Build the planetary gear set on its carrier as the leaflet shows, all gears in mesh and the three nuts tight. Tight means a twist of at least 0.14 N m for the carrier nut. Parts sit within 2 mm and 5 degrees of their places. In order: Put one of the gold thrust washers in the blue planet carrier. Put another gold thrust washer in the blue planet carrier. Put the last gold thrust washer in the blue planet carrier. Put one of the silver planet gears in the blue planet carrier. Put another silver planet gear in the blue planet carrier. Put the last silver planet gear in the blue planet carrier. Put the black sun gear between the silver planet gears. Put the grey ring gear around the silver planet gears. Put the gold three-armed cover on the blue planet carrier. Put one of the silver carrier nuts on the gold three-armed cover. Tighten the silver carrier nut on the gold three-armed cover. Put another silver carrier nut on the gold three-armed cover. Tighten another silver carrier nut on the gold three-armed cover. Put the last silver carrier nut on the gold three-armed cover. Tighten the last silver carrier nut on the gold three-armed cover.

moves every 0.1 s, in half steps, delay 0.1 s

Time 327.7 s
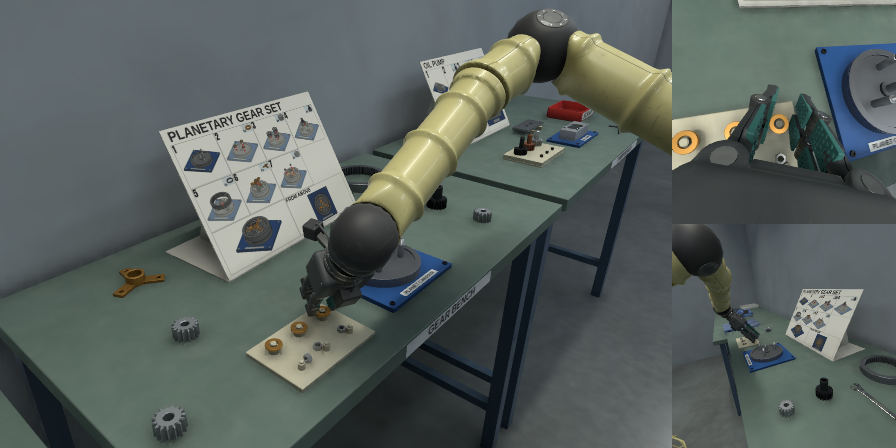C527 R495622429473577558591500542026e586531475

hold
hold
R500484498
R502468500
R509450509500506500500
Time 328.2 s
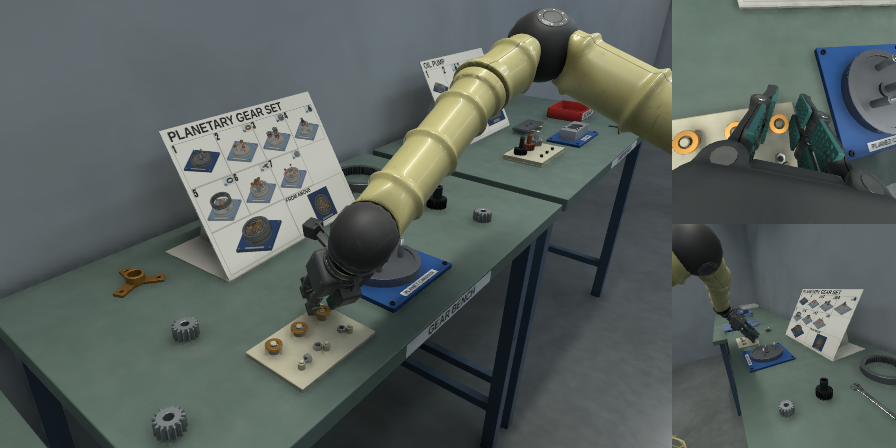C527 R495621429473577558591500542025e587530475

R519442522500512500500e526476511
R534444540500520500500
R545454552500528498500
R551466560502534498500
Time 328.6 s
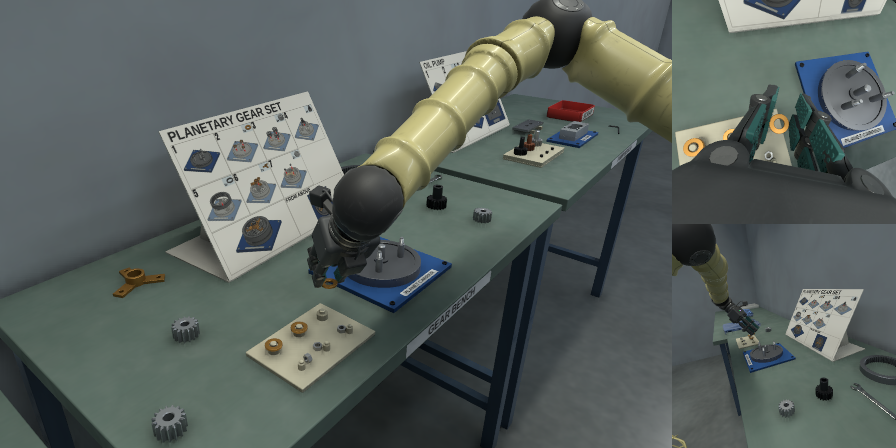C527 R501608435480577560595501531025e595523479

R553478561502534498500
R553490561502534498500
R553496561500534500500
R548502554500530500500
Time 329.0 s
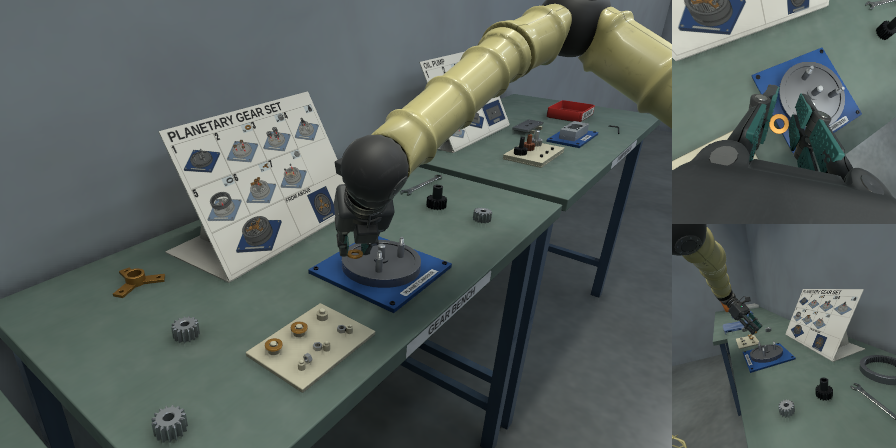C527 R511604447494577563600500509025e602521483

R541510547502526498500e524492513
R529516532502520498500e512478496
R517518520500514500500e505484495
R509512509
